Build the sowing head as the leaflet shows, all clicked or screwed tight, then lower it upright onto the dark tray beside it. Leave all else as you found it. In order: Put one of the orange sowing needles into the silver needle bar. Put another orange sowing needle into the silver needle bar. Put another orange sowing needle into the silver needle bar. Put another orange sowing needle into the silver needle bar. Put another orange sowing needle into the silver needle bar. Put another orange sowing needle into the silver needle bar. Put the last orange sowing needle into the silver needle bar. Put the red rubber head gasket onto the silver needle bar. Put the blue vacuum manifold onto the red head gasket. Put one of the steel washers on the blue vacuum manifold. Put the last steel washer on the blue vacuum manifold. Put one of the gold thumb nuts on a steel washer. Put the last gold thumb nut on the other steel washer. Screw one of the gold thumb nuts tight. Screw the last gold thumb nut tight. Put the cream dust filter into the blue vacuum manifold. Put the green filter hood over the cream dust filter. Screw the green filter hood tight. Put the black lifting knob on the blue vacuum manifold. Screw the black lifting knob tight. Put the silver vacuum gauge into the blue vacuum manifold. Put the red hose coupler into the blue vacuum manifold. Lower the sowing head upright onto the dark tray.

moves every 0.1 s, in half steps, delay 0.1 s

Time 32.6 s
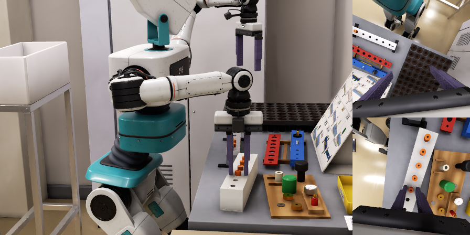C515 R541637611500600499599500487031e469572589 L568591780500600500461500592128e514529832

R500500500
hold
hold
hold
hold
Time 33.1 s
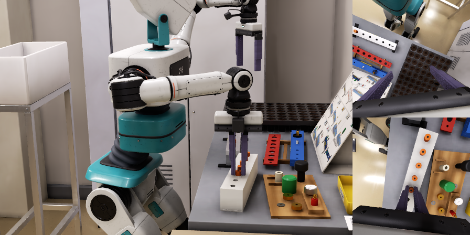C515 R541637611500600499599500487017e469572589 L568591780500600500461500592128e514529832

hold
R500482500
R500458500
R502424501
R501400507
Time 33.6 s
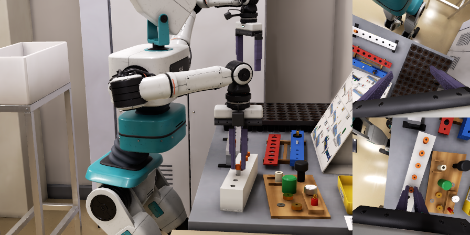C515 R541627611500600500599500487017e469570590 L568591780500600500461500592128e514529832

R501404530e519460512
R503424557e530458515
R507454593e540462518
R507482620e551464523
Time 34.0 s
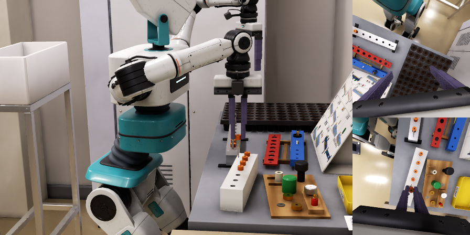C515 R542611624500600499599499487017e476561593 L568591780500600500461500592128e514529832

R508494631e560466528
R507496633e567464536
R507498633e572464545
R509498634e573464555
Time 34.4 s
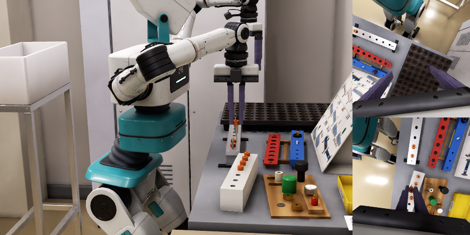C515 R543609653500600498599500487017e490553601 L568591780500600500461500592128e514529832

R509498634e575464564
R509498634e573464572
R510498632e571468582
R510504628e565476584
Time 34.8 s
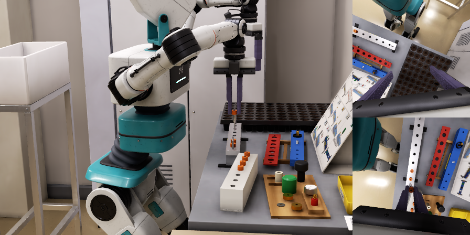C515 R545609682500600498599500487017e507545618 L568591780500600500461500592128e514529832

R509528603e555492570
R506550572e541508547
R504554536e525516521
R503544513
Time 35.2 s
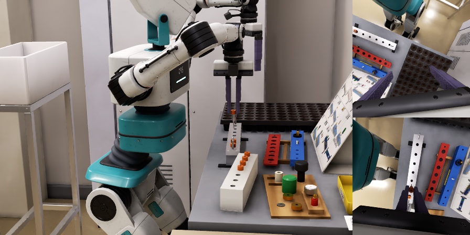C515 R546617698500600499599500487017e516545630 L568591780500600500461500592128e514529832

R501524503
R500508500
hold
hold
hold
